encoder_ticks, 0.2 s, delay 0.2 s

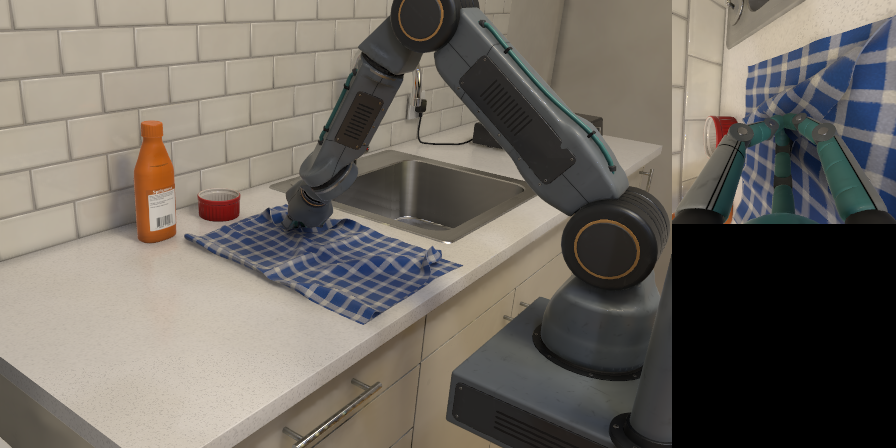R joints -5 43 111 -127 39 -40, 680 -71 933, 63 -44 -64, -53 37 -76, 0, tips 0 -7 147, 7 2 148, -9 3 148. Torso joints 536. Camera -139 882 1412, 56 -74 -36, -78 -62 5
1994,2537,3316,599,2488,1595,0,0,-7,147,7,2,148,-9,3,148,536

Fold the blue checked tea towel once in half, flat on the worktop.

2000,2517,3307,638,2470,1553,10,0,9,139,-13,-7,135,13,-8,134,536
